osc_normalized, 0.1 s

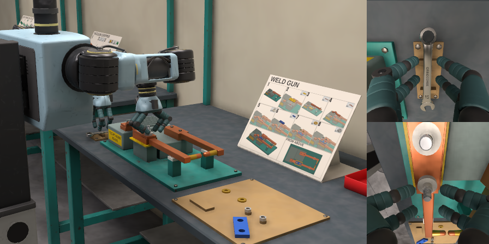R 429 57 94, -2 -17 -98, 99 -11 0, 32, tips 19 -24 109, 19 24 109, -19 24 109, -19 -24 109. L 448 426 41, 0 0 -100, 11 99 0, 27, tips 19 22 131, 19 -22 131, -19 -22 131, -19 22 131. Base. Camera -527 -1288 611, 61 75 -27, 78 -63 1

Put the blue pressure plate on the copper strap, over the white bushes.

[0.000, 0.000, 0.044, 0.000, 0.000, 0.000, 0.43, 0.000, 0.000, 0.000, 0.000, 0.000, 0.000, 0.000, 0.000, 0.000, 0.000, 0.000, 0.000, 0.000, 0.000, 0.000, 0.000, 0.000, 0.000, 0.51, 0.000, 0.000, 0.000, 0.000, 0.000, 0.000, 0.000, 0.000, 0.000, 0.000, 0.000, 0.000, 0.000, 0.000, 0.000]
